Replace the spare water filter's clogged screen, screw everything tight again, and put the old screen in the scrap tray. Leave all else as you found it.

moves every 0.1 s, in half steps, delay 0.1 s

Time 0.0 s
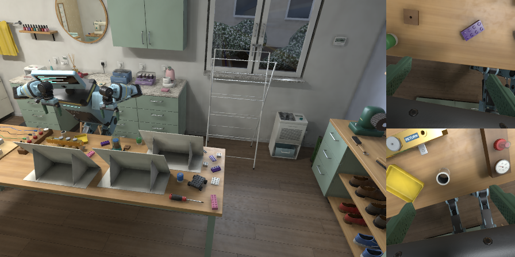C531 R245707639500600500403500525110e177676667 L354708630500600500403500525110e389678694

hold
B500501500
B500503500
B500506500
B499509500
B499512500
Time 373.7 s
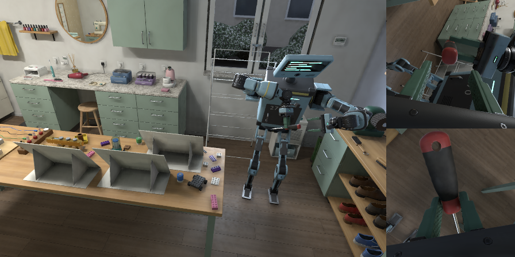C531 R664689579508586449427470439026e587629627 L685672561434548559488417554056e778664579

B500517500
B500516500
B500514500
B500512500
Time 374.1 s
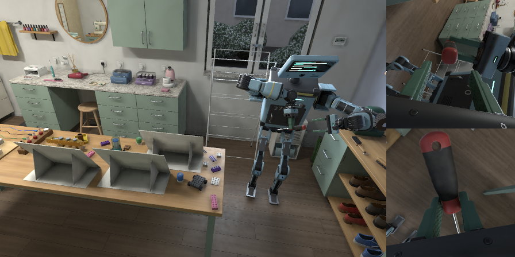C531 R670689577508585449427470439026e592629625 L691672560434548558488417554056e783664578

B500511500
B500509500
B500508500
B500506500
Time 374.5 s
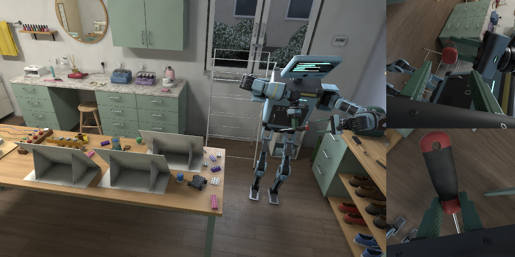C531 R674689576508585449427470439026e596629624 L696672558434548559488417554056e788664577

B500504499
hold
hold
hold
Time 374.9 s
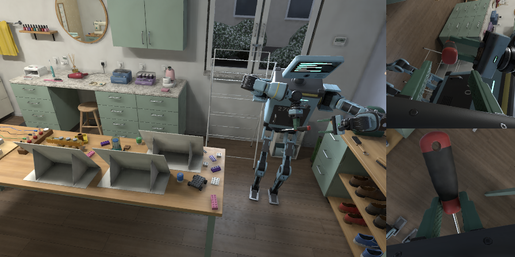C531 R676689576508586449427470439026e598629624 L698672558434548559488417554056e789664576

hold
hold
B501500500
B506500500
B514499500
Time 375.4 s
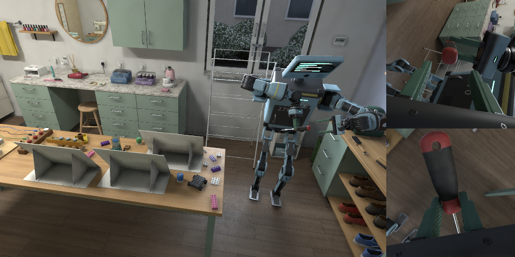C531 R676689576508585449427470439026e598629624 L698672558434548559488417554056e789664576

B523499500
B532499500
B539499500
B546498500
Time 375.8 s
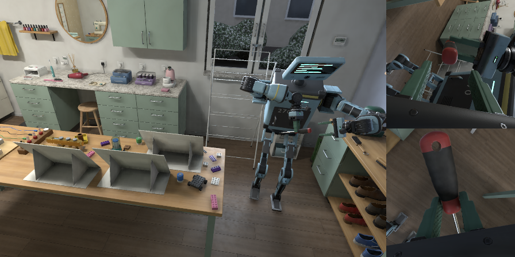C531 R673689566508585449427470439026e595629615 L694672548434548558488417554056e787664568

B552498500
B558498500
B563497500
B567497500
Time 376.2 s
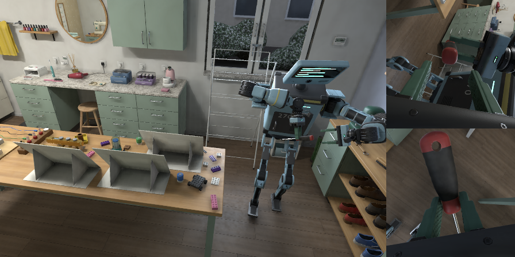C531 R666689543508585449427470439026e589629595 L688672526434548558488417554056e781664547

B569497500
B570497500
B571497500
B571497500
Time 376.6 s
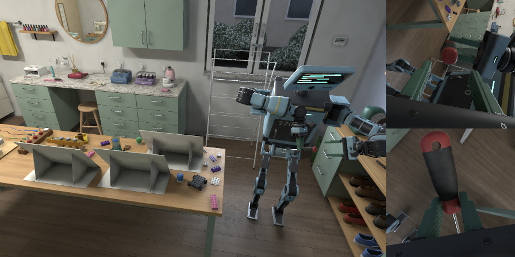C531 R658689515508585449427470439026e581629566 L679672497434548559488417554056e772664519

B569498500
B567498500
B564497500
B560497500
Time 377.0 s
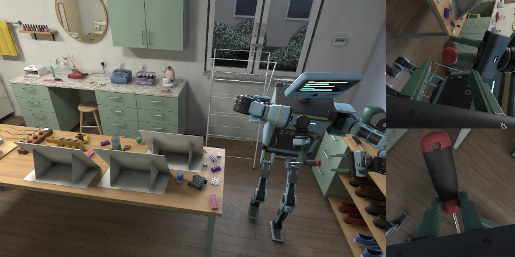C531 R648689483508586449427470439026e570629531 L670672465434548559488417554056e762664483

B555498500
B548498499
B541498500
B533499500
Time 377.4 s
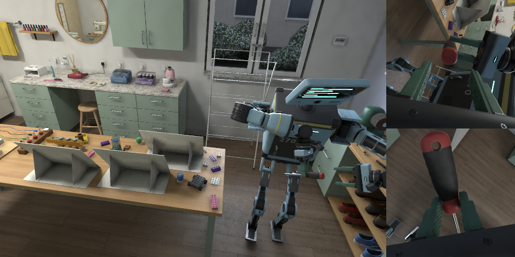C531 R642690462508586449427471439026e564629510 L664673444435547559488417554056e755664463

B526499500
B518499500
B510500500
hold
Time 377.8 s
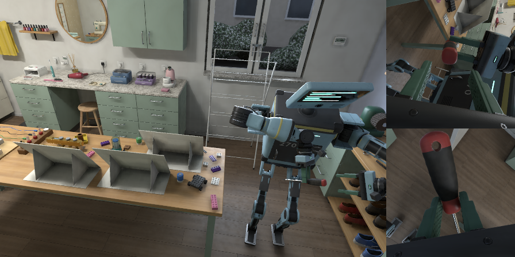C531 R640690454508586449427471439026e562629503 L661673436435548559488417554056e753664455

hold
hold
hold
hold
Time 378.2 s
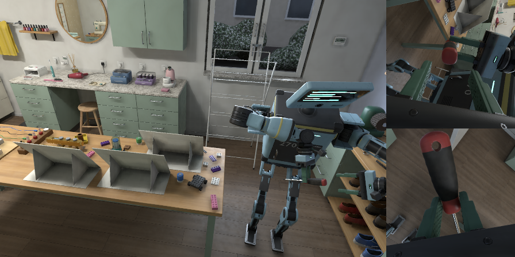C531 R640689455508585449427470439026e562629502 L662672437434548559488417554056e753664455

hold
hold
hold
R484502503502508498500
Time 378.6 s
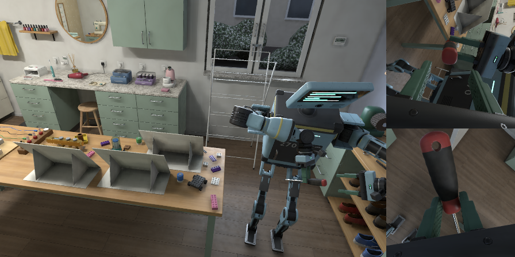C531 R640689454508585449427470439026e562629502 L662672436434548559488417554056e753664454

R465504507505516497500
R449504512507524494500
R440504516509528494500
R433502520511532492500
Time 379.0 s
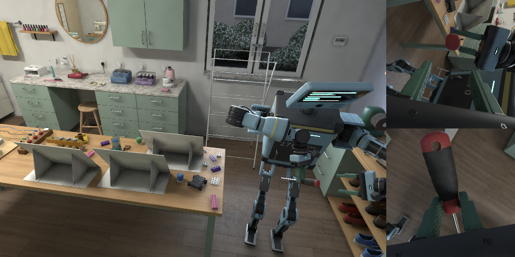C531 R632690456504587451418475448026e558630505 L661672436434548559488417554056e753664454

R430502518511534492500
R430502516511534492500e461502539
R432504516511534494500
R432504518511534494500
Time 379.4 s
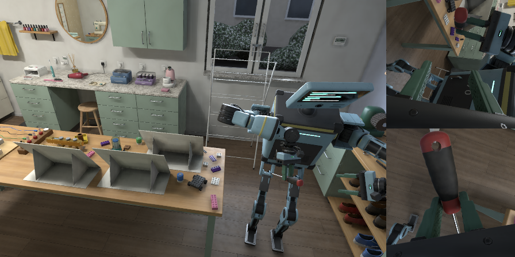C531 R615691460498591459405485471026e546632515 L661673436434548559488417554056e753664454

R430506518511534494500
R430504518509534492500
R433504520509534492500
R433504522511534492500e468510543
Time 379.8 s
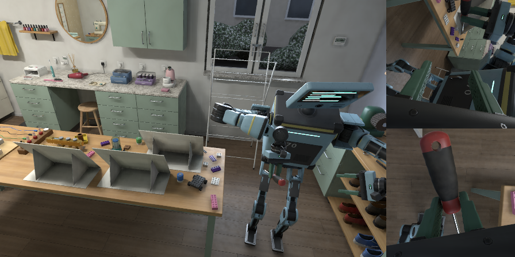C531 R602692464494594465401491493026e540634521 L661672436434548559488417554056e753664454

R433504522511534494500
R433504520511534494500
R435506520511534492500
R434504518511534492500
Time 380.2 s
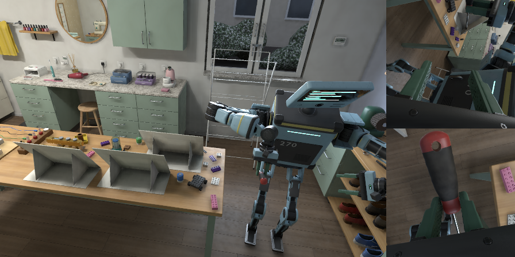C531 R586693469492597476402497520026e532639533 L662673436434548559488417554056e753664455

R434504518511534494500
R438506517509534494500
R444508516507534494500e485510536
R446510515505536495500
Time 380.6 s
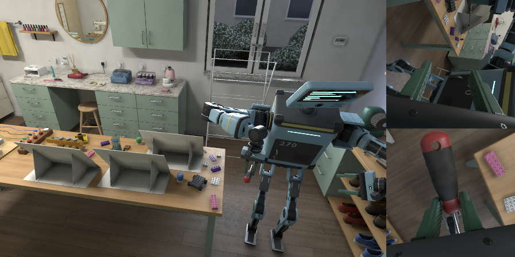C531 R574694472492598484409500541026e528642539 L661672436434548559488417554056e753664455

R448508513503536495500
R447510511503536495500
R446514513503536495500
R446514513503536495500
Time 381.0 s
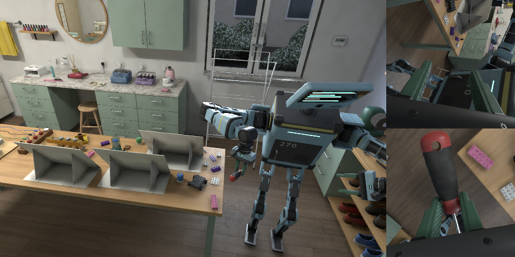C531 R563696475493599489423502564026e525645545 L662672436434548559488417554056e753664454

R448512513503536495500
R449512510503536495500
R451514510504536497500
R449514510504536497500e495508524
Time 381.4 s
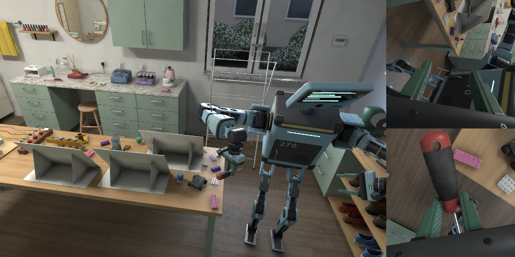C531 R551699478494600493444503583026e523650551 L661672436434548559488417554056e753664454

R447514511501536496500
R447512511501536496500
R448514513503536495500
R449512510503536495500
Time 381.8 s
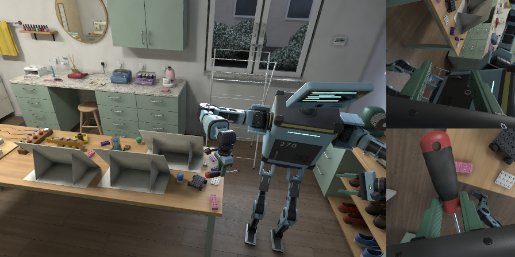C531 R540702480496600496468502595026e522652556 L661672436434548559488417554056e753664454

R451512510503536495500
R451514510503536495500
R449518510504534497500
R445530509502528498500
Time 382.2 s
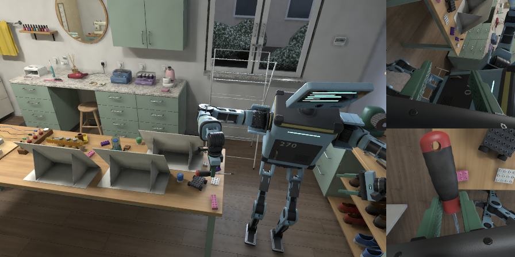C531 R529706482499600499495501600026e521655559 L661672436434548559488417554056e753664454

R443542510502522498500
R443554510500516500500
R443562512500512500500e498510509
R449558512500510500500
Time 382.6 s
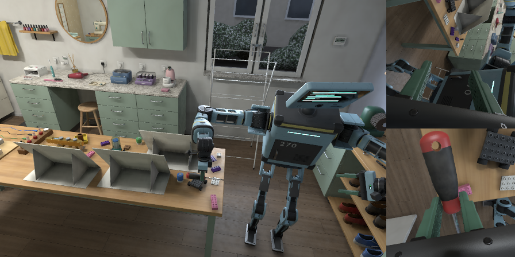C531 R517716485500600500510500600026e521659561 L661672436434548559488417554056e753664454

R457546511500510502500
R469536506500508502500
R478524504
R488512502498502500500
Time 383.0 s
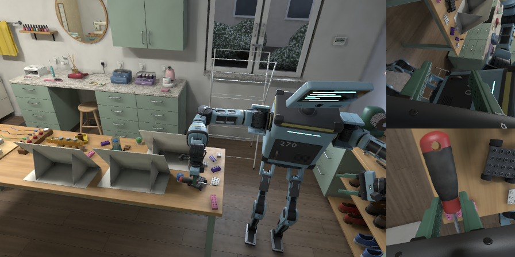C531 R508725486500600501517499599026e521660562 L661673436434548559488417554056e753664455

hold
hold
hold
hold
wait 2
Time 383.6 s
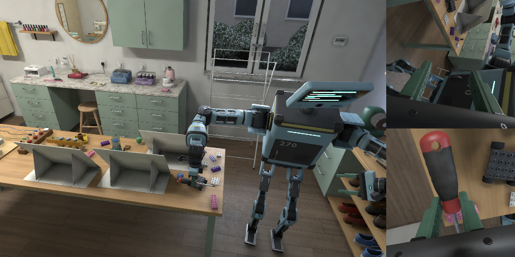C531 R507726487500600500517500599026e521661562 L661672436434548559488417554056e753664454

Re499490496
hold
Re503482493
Re503478493 Le502502500
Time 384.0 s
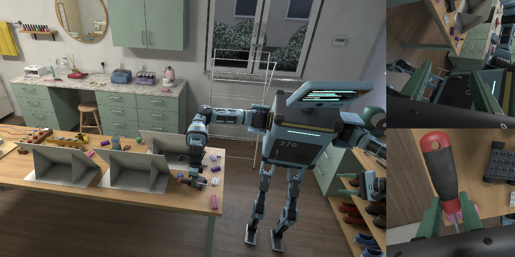C531 R507726487500600500517500599026e521660562 L662673436434548559488417554056e753664455

hold
Re503476495 Le500500498
hold
hold
